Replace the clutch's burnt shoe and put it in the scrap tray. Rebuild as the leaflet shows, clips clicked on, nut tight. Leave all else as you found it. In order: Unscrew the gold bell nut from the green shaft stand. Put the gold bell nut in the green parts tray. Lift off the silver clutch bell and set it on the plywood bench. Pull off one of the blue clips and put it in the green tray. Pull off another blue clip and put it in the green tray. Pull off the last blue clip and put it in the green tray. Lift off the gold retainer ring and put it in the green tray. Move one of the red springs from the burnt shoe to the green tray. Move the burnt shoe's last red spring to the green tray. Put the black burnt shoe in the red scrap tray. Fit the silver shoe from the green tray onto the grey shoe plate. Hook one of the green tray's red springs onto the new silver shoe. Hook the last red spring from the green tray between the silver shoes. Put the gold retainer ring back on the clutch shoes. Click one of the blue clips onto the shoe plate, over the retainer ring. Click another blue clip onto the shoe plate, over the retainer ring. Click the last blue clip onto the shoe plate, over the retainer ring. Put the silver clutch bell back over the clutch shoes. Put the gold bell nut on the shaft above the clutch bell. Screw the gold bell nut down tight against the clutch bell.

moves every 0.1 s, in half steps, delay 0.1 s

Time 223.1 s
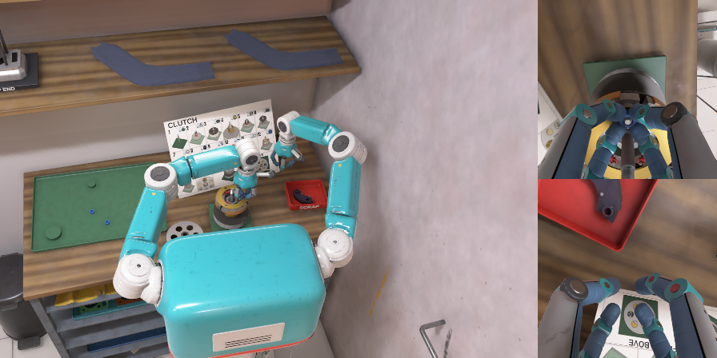C549 R547859578500600500401500514024t500481623i519500623m500519623r481500623e587779523 L511851533500600500577500436010t500512622i511500622m500489622r488500622e448800498

L499494497i479501487r521501487
L501494498i479501487r521501487
L501494498i479501487r521501487
Li479501487r521501487
Li479501487r521501487
Li479501487r521501487
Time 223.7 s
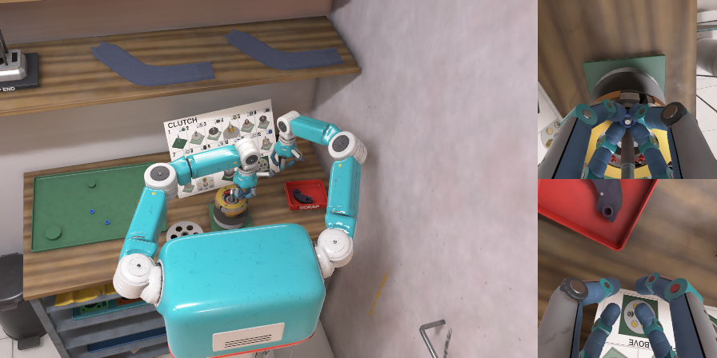C549 R547859578500600500401500513024t500481623i519500623m500519623r481500623e587779523 L511850533500600500577500436010t500512622i511500622m500489622r488500622e448800498

Lt500489494i484501490m500516490r516501490
Lt500496498i494500497m500506497r506500497
L501496498t500501500i501500500m500499500r499500500
Lt500502500i502500500m500498500r498500500
Lt500503500i503500500m500497500r497500500
L499488497t500504500i504500500m500497500r497500500
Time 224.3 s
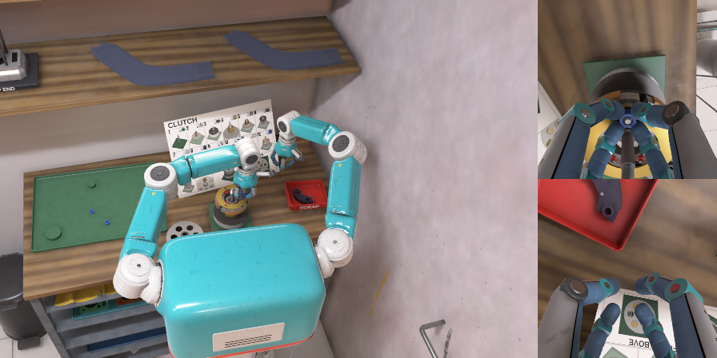C549 R547859578500600500401500514024t500481623i519500623m500519623r481500623e587779523 L511850533500600500577500436015t500514622i513500622m500486622r485500622e448800498

L499478497t500503500i503500500
L498468499t500503500i504500500m500497500r497500500
L494462498m500497500
L472452496t500502501i503500501m500497501r497500501
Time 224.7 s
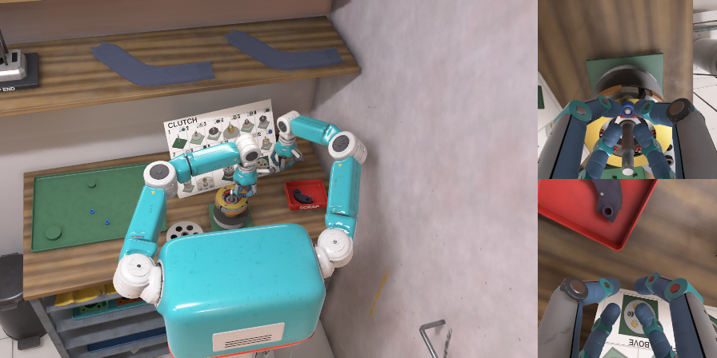C549 R547859578500600500401500514024t500481623i519500623m500519623r481500623e587779523 L510845533500600500577500436021t500518622i517500622m500483622r483500622e448798498

L448448492
L418462490
L401482488m500499500
L391494489
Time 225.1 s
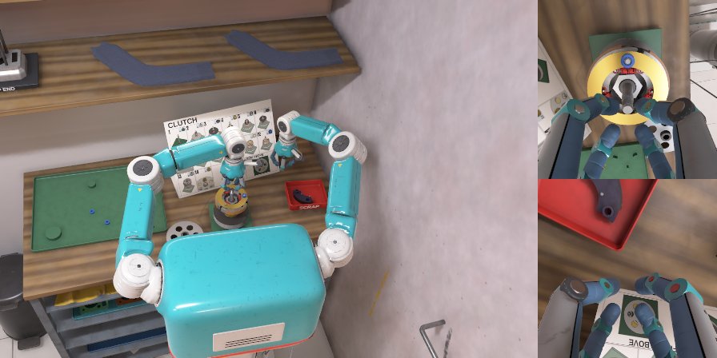C549 R547859578500600500401500513024t500481623i519500623m500519623r481500623e587779523 L497837532500600501577500436025t500519623i519500623m500481623r480500623e437793498

L389498488
L389500488
L390506486
L392516487
